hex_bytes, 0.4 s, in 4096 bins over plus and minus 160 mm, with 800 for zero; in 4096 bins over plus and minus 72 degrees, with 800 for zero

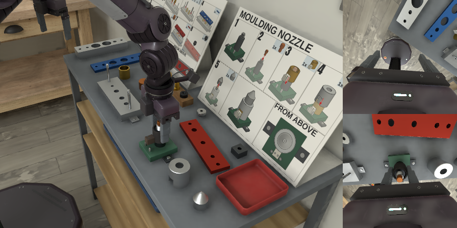R -23 554 653, 0 100 0, 49 0 -87, 38. L -397 482 1103, 0 100 0, 85 0 -53, 110. Base. Camera 611, 1 60 80, 100 -1 0

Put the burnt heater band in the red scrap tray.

801801782800800800B66800800800800800800000800800800
